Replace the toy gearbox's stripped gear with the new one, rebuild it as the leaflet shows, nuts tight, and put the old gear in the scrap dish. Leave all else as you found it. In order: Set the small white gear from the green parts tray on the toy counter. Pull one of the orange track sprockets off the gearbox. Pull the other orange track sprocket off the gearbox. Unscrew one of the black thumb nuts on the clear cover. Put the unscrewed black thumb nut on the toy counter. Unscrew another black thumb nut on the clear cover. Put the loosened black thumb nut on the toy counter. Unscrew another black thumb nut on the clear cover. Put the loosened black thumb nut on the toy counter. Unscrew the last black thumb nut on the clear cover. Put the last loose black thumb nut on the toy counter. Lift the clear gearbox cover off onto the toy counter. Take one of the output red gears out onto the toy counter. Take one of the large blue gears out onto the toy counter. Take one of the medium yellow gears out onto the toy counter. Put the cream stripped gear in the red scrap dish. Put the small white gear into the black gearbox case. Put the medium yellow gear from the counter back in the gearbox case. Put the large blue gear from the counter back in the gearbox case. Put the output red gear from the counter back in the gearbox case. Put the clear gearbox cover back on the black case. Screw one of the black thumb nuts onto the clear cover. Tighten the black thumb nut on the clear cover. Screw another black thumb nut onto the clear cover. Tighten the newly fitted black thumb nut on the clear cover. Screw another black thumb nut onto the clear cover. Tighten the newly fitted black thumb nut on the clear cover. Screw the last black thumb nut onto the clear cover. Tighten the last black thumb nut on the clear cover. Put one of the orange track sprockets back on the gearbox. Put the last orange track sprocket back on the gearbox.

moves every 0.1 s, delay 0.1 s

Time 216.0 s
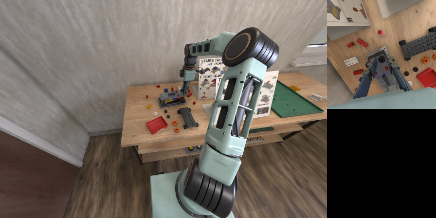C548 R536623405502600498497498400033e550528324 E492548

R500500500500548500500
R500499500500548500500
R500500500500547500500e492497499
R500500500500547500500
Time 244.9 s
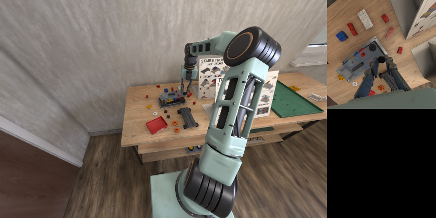C548 R536622407502600502600498493024e551527323 E492548

hold
hold
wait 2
R500500500500500500515
R500500500500500500509
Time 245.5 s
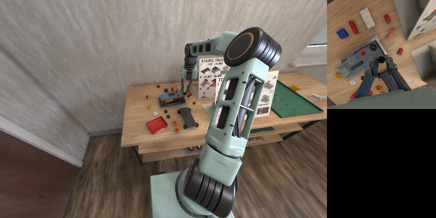C548 R536622407502600502600498497024e552528323 E492548

hold
hold
hold
hold
R500500500500505500500
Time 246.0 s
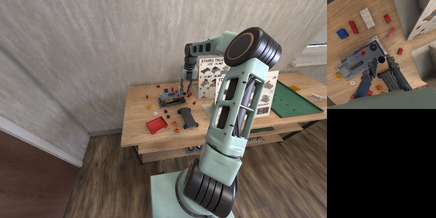C548 R536622407502600502600498497033e552528323 E492548

R500500500500511500500
R500499500500519500500
R499499500500527500500
R499500500500537500500
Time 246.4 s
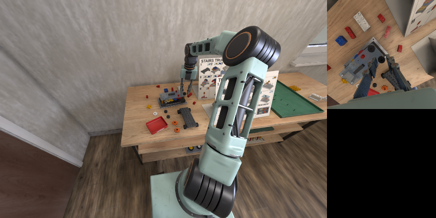C548 R536622407503600501597498474033e551527323 E492548

R500501500500543500500
R500500500500546500500
R500500500500547500500
R500500500500547500500
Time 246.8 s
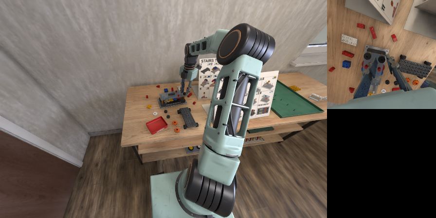C548 R536622406503600500560498420033e546525323 E492548

R500500500500547500500
R500499500500548500500
R500499500500548500500
R500500500500547500500
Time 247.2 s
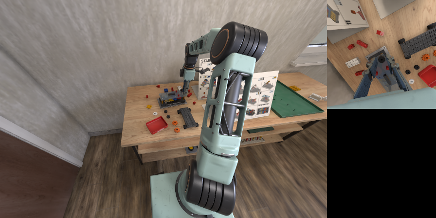C548 R536622405502600498491498400033e540524323 E492548

R500500500500548500500
R500500500500548500500
R500500500500547500500
R500500500500547500500
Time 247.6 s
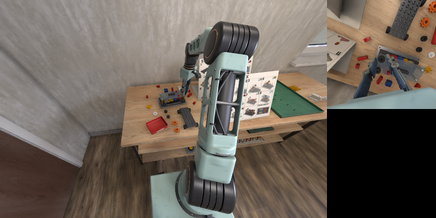C548 R536622405500600498426498432033e535523324 E492548

R500500500500548500500
R500500500500548500500
R500500500500547500500
R500501500500548500500
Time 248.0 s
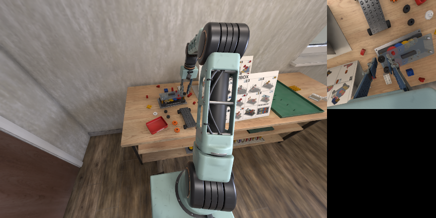C548 R535622405498600498400498499033e531523324 E492548

R500501500500548500500
R500501500500548500500
R499500500500548500500
R499500500500547500500
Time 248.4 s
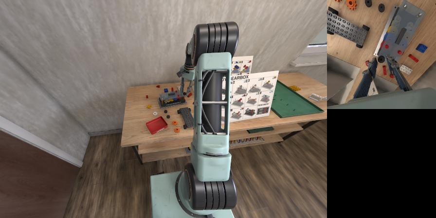C548 R534623405497600500425498566033e526523324 E492548

R500500500500548500500
R501500500500547500500
R501500500500548500500
R500500500500548500500
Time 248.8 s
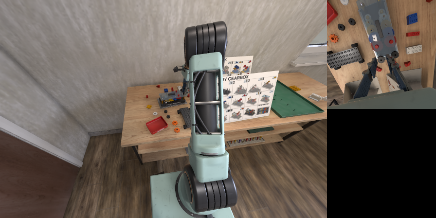C548 R534623406498600502490498599033e521524325 E492548

R500500500500547500500
R500501500500547500500
R500501500500548500500
R500500500500548500500
